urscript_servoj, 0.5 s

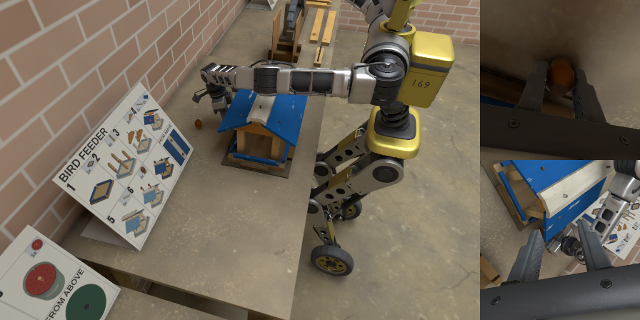R joints 96 49 -65 113 -58 73 -110, 368 -56 364, 0 70 -71, 0 71 70, 40. L joints 85 10 -115 42 -62 79 46, 541 123 22, -23 -8 -97, 32 -95 0, 29. Torso joints 380. Base. Camera 135 1004 794, 26 -64 -72, -93 -37 0
servoj([1.6747, 0.8588, -1.1287, 1.9799, -1.0145, 1.2751, -1.9203]) # right
rq_move(163) # right
servoj([1.4898, 0.1816, -2.0130, 0.7409, -1.0882, 1.3746, 0.7993]) # left
rq_move(189) # left
set_torso([0.380])
set_base([0.000, 0.000, 0.0000])

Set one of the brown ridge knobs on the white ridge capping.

servoj([1.6732, 0.8594, -1.1292, 1.9806, -1.0154, 1.2740, -1.9212]) # right
servoj([1.5729, 0.2058, -2.0423, 0.8092, -1.0396, 1.4002, 0.8268]) # left
rq_move(255) # left
set_base([0.000, 0.000, -0.0004])
